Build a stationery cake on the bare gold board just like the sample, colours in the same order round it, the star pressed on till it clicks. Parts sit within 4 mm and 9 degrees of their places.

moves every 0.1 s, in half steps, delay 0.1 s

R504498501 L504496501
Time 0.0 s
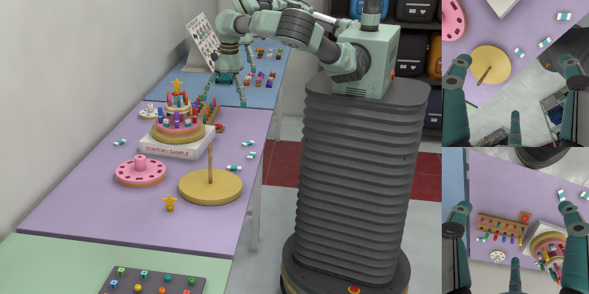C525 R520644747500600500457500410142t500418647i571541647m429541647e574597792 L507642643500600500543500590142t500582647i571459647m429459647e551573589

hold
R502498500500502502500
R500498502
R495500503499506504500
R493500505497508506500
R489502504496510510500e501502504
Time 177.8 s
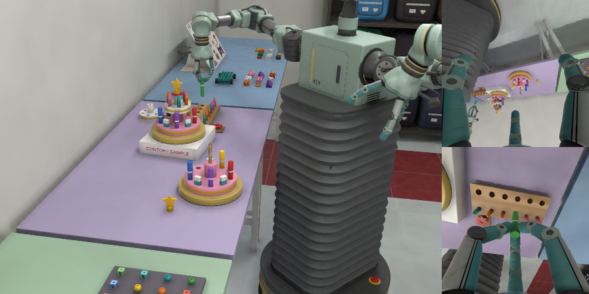C525 R480663759500600500551500586011t500486645i511507646m488507646e533609802 L604625557463591521497521402142t500582647i571459647m429459647e689596561

R528492322
R524496322
R523498321i484490490
R519498321
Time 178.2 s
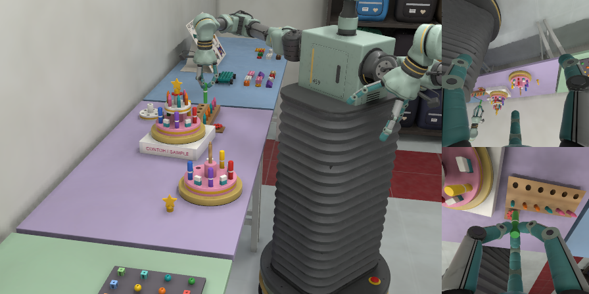C525 R484662729500600501551499586011t500486645i511507646m488507646e511615788 L604625557463591521497521402142t500582647i571459647m429459647e689596561

R515498320
R511500319
R509504319
R506512321
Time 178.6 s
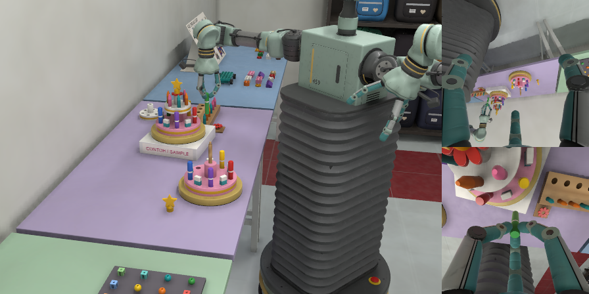C525 R486662694501600500551499586011t500486646i511506646m488507646e490622762 L603625557463591521497521402142t500582647i571459647m429459647e689596561

R502518320
R498526319
R494532321
R490536320
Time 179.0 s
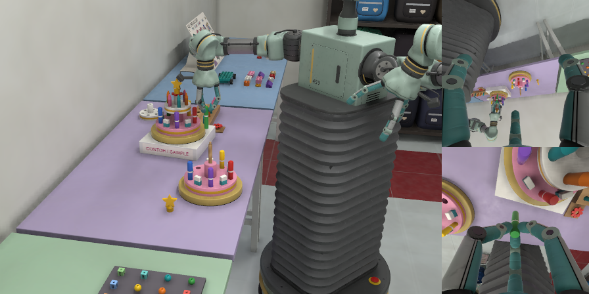C525 R486666667501600501551499586011t500486646i511506646m488507645e480625731 L604625557463591521497521402142t500582647i571459647m429459647e689596561

R486536322
R483530327
R481526339
R484518372
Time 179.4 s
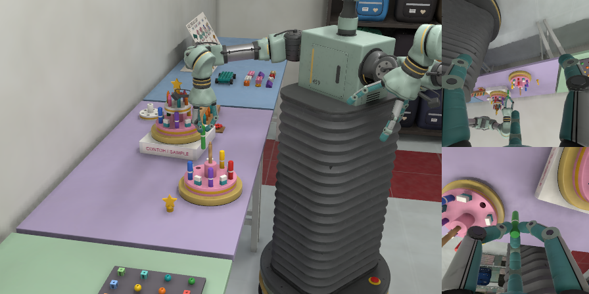C525 R484672634501600501551499586011t500486646i511506646m488507645e481627702 L604625557463591521497521402142t500582647i571459647m429459647e690596561

R488512411
R491504454i484489490m515491491
hold
hold
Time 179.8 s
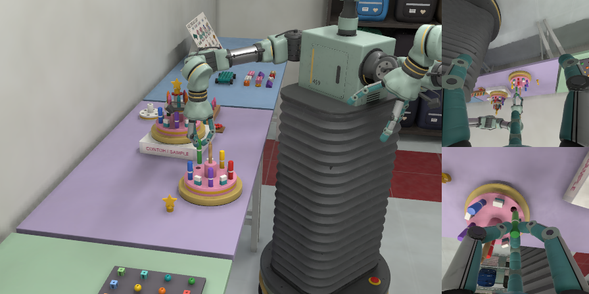C525 R482674622501600501551499586011t500486646i511506646m488506645e484627691 L604625557463590521496521402142t500582647i571459647m429459647e690596561

hold
hold
hold
hold
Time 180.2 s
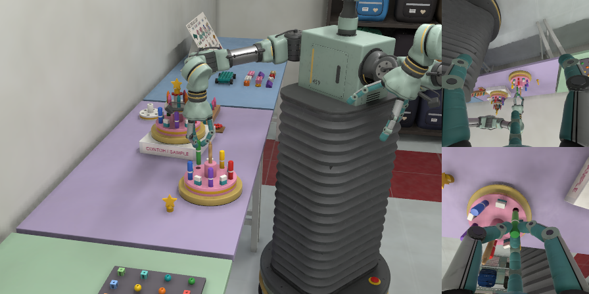C525 R482674622500600500551500586011t500486646i511506646m488506646e484627691 L604625557463590521496521402142t500582647i571459647m429459647e690596561

hold
R497498506
hold
hold
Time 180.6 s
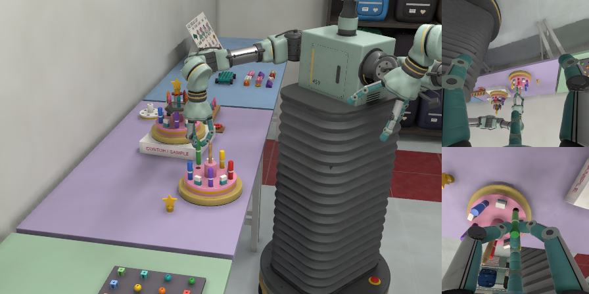C525 R482674622500600500551500586011t500486646i511506646m488506645e484627691 L604625557463590521496521402142t500582647i571459647m429459647e690596561

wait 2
R501504506498500502500
R503510507497500504500
R503516507
R501518504
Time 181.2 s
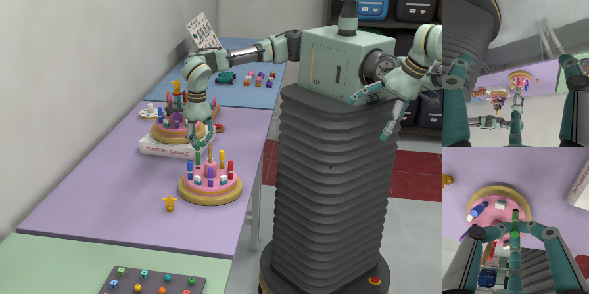C525 R482675622499600499551501586011t500486646i511506646m488506645e484628693 L604625557463590521496521402142t500582647i571459647m429459647e690596561

R501524504e500506500
R499530504
R499532504
R502530502
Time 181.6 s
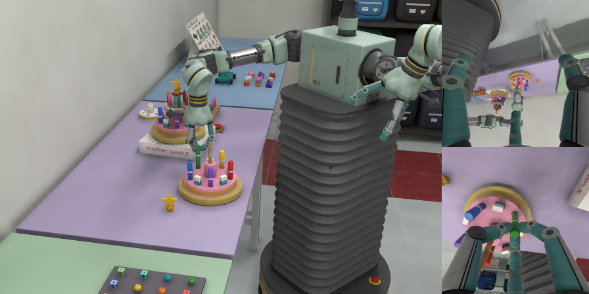C525 R482680622499600499551501586011t500486646i511506646m488506645e484630693 L604626557463590521496521402142t500582647i571459647m429459647e690596561

R502520502
hold
hold
hold
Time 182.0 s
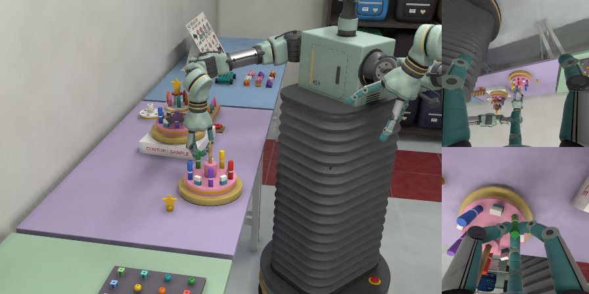C525 R482684622499600499551501586011t500486646i511506646m488506646e484632693 L604625557463590521496521402142t500582647i571459647m429459647e690596561

Rt500510495i488491493m512494494
Rt500503498i496497498m504498498
Rt500499500i501500500m499500500
Rt500498500i502501500m498501500
Rt500497500i502502500m497502500
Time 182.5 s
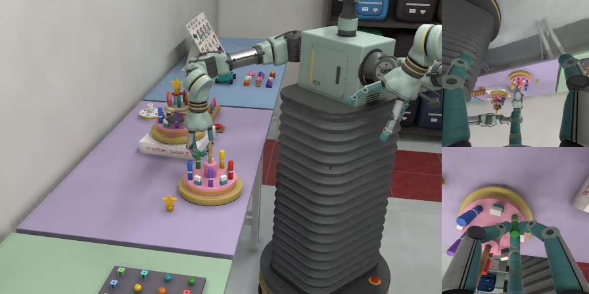C525 R482684622499600499551501586015t500484646i513507647m486507646e484632693 L604625557463590521496521402142t500582647i571459647m429459647e690596561

Rt500496500i503502500m497502500
Rt500495500i506503500m495503500
Ri505503500
hold
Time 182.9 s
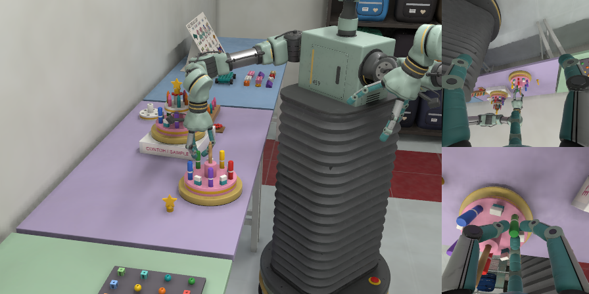C525 R482684622499600499551501586024t500479646i517510646m483510646e484632693 L604625557463590521496521402142t500582647i571459647m429459647e690596561

Rt500499501m498501501
R500494502t500499501i501501500m499501501
R499480504
R499456508t500497500i503502500m497502500
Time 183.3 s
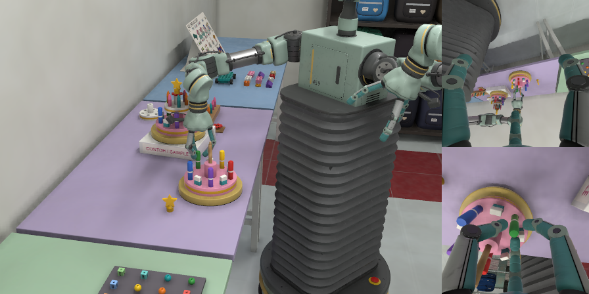C525 R482682622499600499551501586030t500477647i520511646m480511647e484631693 L604625557463590521496521402142t500582647i571459647m429459647e690596561

R492418527498498500500t500497500
R480382551500496500500
R463358593500492500500
R449346628500490500500
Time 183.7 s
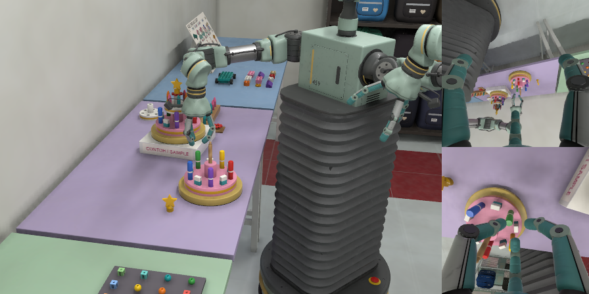C525 R479666629499600499549502587035t500474647i522513646m478513647e481620700 L604625557463590521496521402142t500582647i571459647m429459647e690596561

R439346654500488500500
R435350664500486498500e501402636
R433374667500486498500e510418629
R433404665502486498500
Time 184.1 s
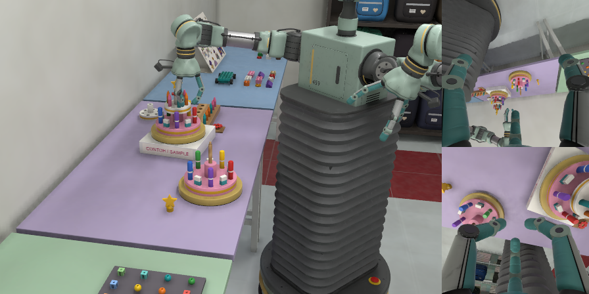C525 R468642655499600498542502591036t500474647i522513646m477513647e480603723 L604625557463590521496521402142t500582647i571459647m429459647e690596561

R433444665502486498500
R433472667502486498500
R433490667500486500500
R433498667500486500500
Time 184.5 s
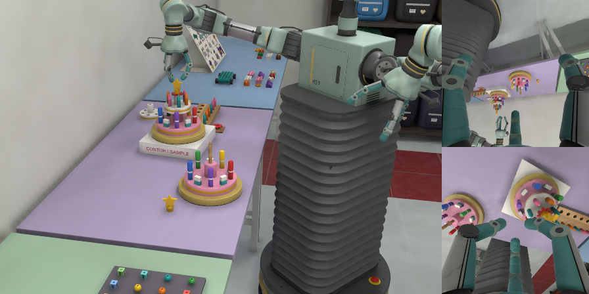C525 R455635686500600498534502594036t500474647i522513646m477513647e485598744 L604625557463590521496521402142t500582647i571459647m429459647e690596561

R433506667502486500500
R433518667502486500500
R433552665502486500500
R433588665502486500500
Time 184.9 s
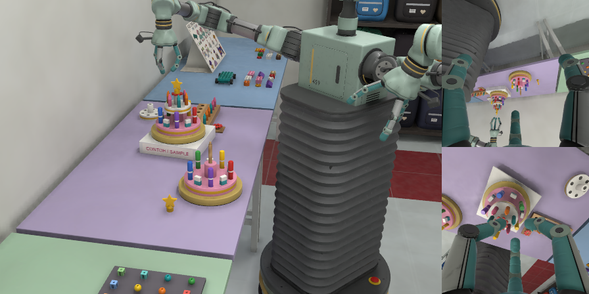C525 R444640714500600499526501596036t500474647i522513646m477513647e491600761 L604625557463590521496521402142t500582647i571459647m429459647e689596561

R435622666502486500500
R435640666502486500500
R435650666500486502500
R435650664500486502500
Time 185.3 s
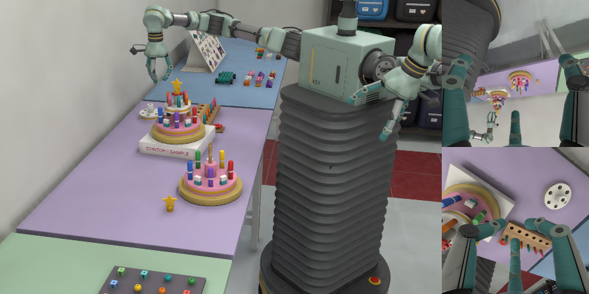C525 R432664742501600499518501598036t500474647i522513646m477513647e495610771 L603625557463591521496521402142t500582647i571459647m429459647e689596561

R439640652502486502500
R445630639502488502500
R456608612502490502500
R466584586
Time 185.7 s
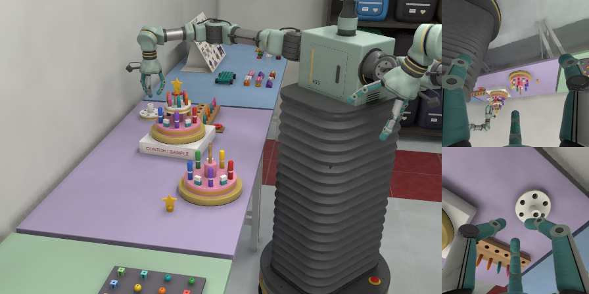C525 R423685765501600499512500599036t500474647i522513646m477513647e493618768 L603625557463591521497521402142t500582647i571459647m429459647e689596561

R478552551501496504500
R490526525
R499506508502498502500
R502498500
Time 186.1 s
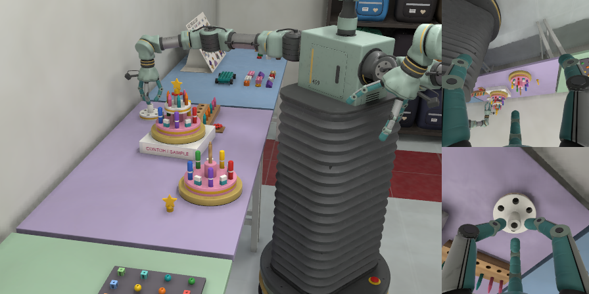C525 R421691770500600500510500599036t500474647i522513646m477513647e491622763 L603625557463591521497521402142t500582647i571459647m429459647e689596561

hold
hold
R501512496
R503524492
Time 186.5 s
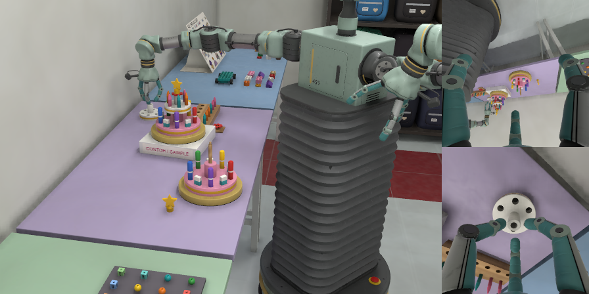C525 R421691770500600500510500600036t500474647i522513646m477513647e490622763 L603625557463591521496521402142t500582647i571459647m429459647e689596561

R503530494
R505526497
hold
hold
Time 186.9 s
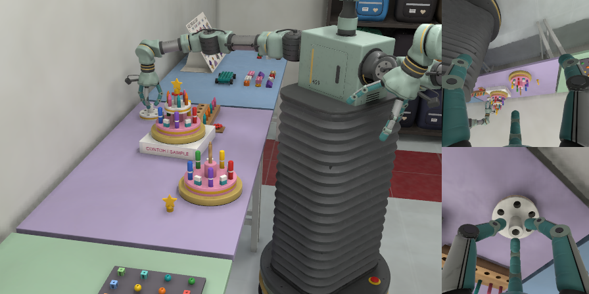C525 R421696769500600500510500600036t500474647i522513646m477513647e490624762 L603625557463591521497521402142t500582647i571459647m429459647e689596561

hold
Rt500505500i497498500m504498500
R502498500i496497500
Rt500506500m505498500
Rt500506500i496498500m505497500
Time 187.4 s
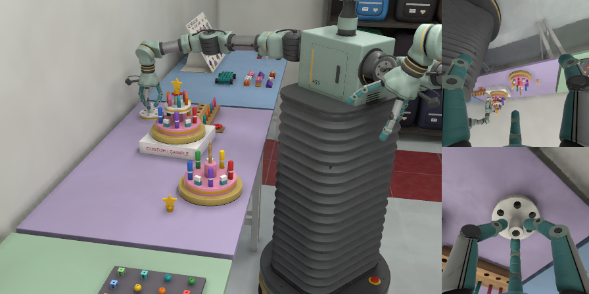C525 R421696769500600500510500599028t500479647i520511647m480511647e490624762 L603625557463591521496521402142t500582647i571459647m429459647e689596561

Rt500505500i496498500m505497500
Rt500506500i496498500m505497500
Rt500502499i499499499m502498499
Rt500509495i489494494m512493493
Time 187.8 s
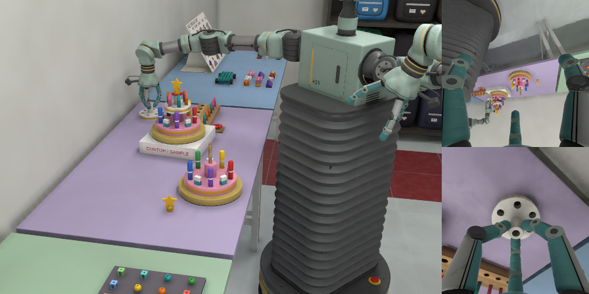C525 R421696769500600500510500599022t500483648i517510647m483510648e490624762 L604625557463591521497521402142t500582647i571459647m429459647e689596561

Rt500517490i479488487m521487486
Rt500522487i474485482m527484481
Rt500521489i475486484
Rt500520489
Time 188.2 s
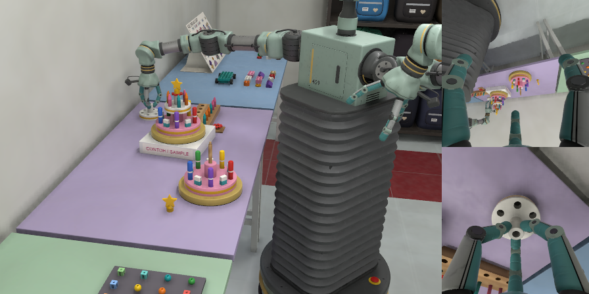C525 R421696769500600500510500599018t500485646i516508645m485510646e490624762 L603625557463591521497521402142t500582647i571459647m429459647e689596561

hold
Ri475487484
hold
R504496499
R507494497
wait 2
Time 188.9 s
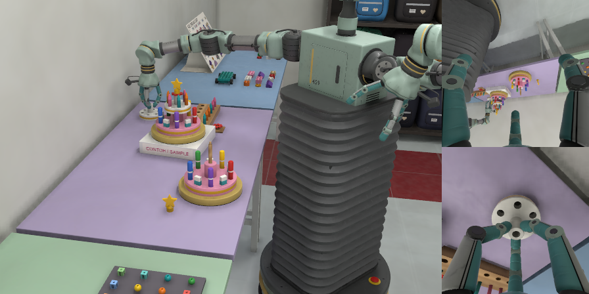C525 R421696768500600500510500599018t500485646i515508645m485510646e491624763 L603625557463591521496521402142t500582647i571459647m429459647e689596561

hold
hold
R502484500
R502468500i475488484m526483481
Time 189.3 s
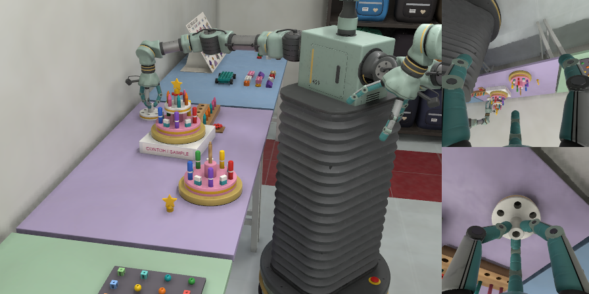C525 R422696768500600500510500599018t500485646i515508645m485510646e491624763 L603625557463591521496521402142t500582647i571459647m429459647e689596561

R502436500
R504410501
R504390501
R504388501
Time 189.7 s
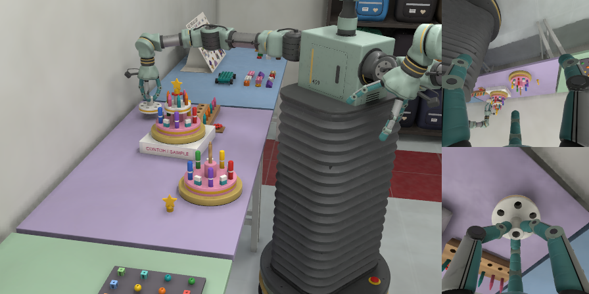C525 R421681769500600500510500600018t500485646i515509645m484509646e492618765 L603625557463591521497521402142t500582647i571459647m429459647e689596561

R502408498
R502434498
R502464498
hold
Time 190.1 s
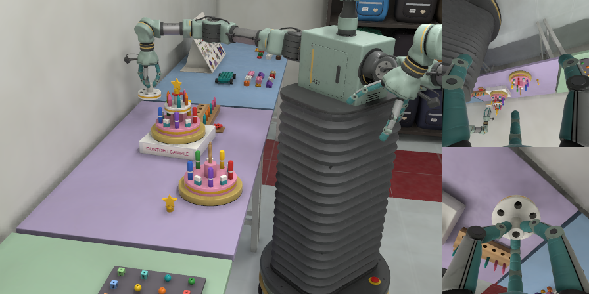C525 R421671768500600500510500599018t500485646i515509645m484509646e492613765 L603625557463591521496521402142t500582647i571459647m429459647e689596561

R504492501
hold
hold
hold
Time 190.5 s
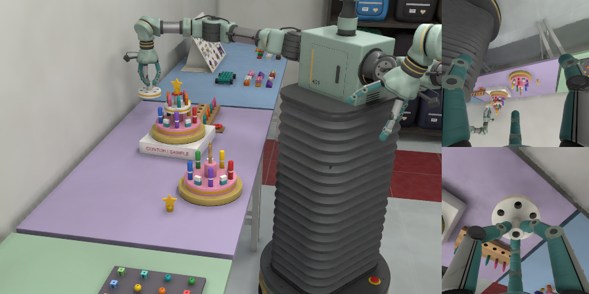C525 R422670768500600500510500600018t500485646i515509645m484509646e492612765 L603625557463591521497521402142t500582647i571459647m429459647e689596561

B501502496
B506510487
Ri475489485 B513520473
R503494494500500500500 B521530458
R502492488 B528539446
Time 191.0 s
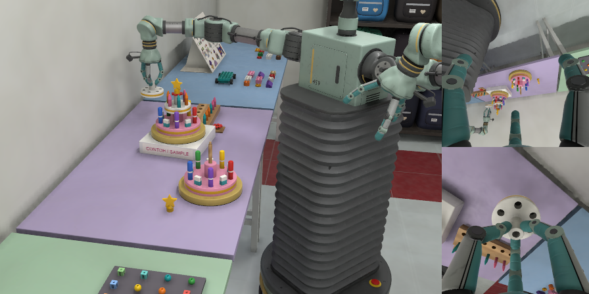C525 R427671773500600500515500599018t500485646i515509645m484509646e498612765 L598625553464591522491521403142t500582647i571459647m429459647e681596548

B534547436
B537552428
B540554423
B540555422
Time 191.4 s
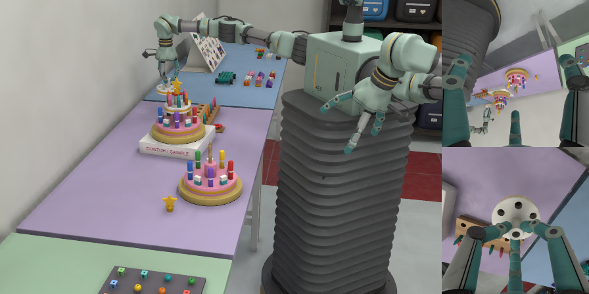C525 R450670781500600500536500593018t500485646i515509645m484509646e516612760 L569626530470590530471521407142t500582647i571459647m429459647e653596511

B539554424
B537551429
B533545437
B527538447
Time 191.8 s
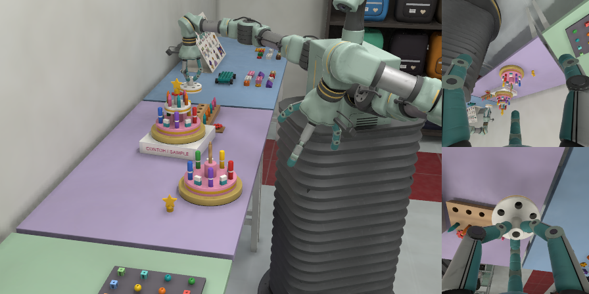C525 R472670786500600500554500584018t500485646i515509645m484509646e533612752 L539626515477590536453522415142t500582647i571459647m429459647e617596481

B520529460
B513519474
B505508488
hold
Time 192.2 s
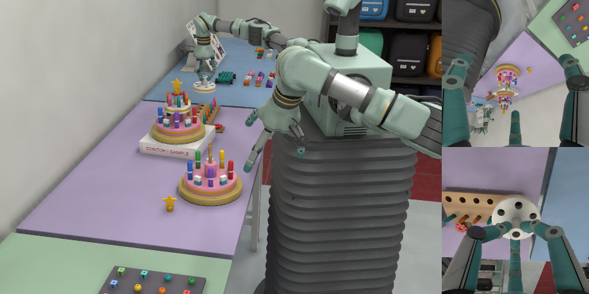C525 R482670787500600500561500579018t500485646i515509645m484509646e541612748 L525626511480590538446522419142t500582647i571459647m429459647e601596470

hold
hold
Ri476488485m528485480
hold
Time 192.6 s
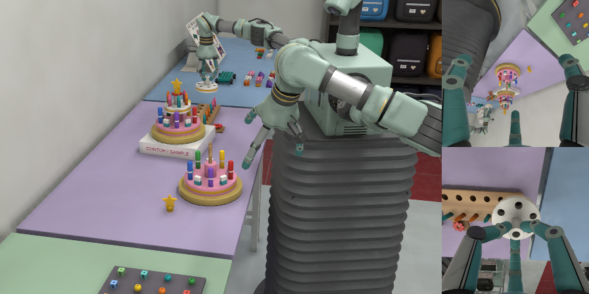C525 R483670788500600499561500579018t500485646i515509645m484509646e540612748 L526625513480591537445521419142t500582647i571459647m429459647e601596470

hold
hold
hold
R505494481
